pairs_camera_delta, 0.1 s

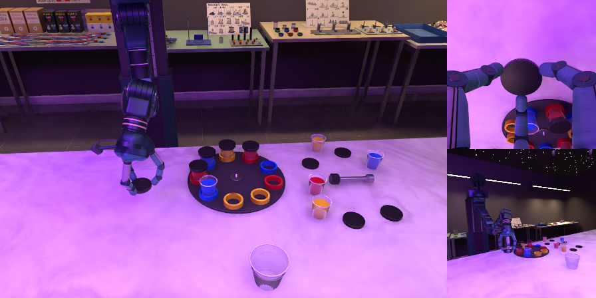R -227 90 895, -1 85 53, 28 -51 81, 56, tips 0 -37 152, 31 18 152, -31 18 153. Base. Camera 671, 0 -84 -54

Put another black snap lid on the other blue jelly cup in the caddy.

position x=+51 y=-9 z=+16 rotation rx=+0.3 ry=-2.3 rz=-1.8 grip=-15 thumb thumb_x=+0 thumb_y=+2 thumb_z=+0 index index_x=-3 index_y=-2 index_z=-1 middle middle_x=+3 middle_y=-2 middle_z=-1 | base forward=+0 left=+0 turn_left=+0.0
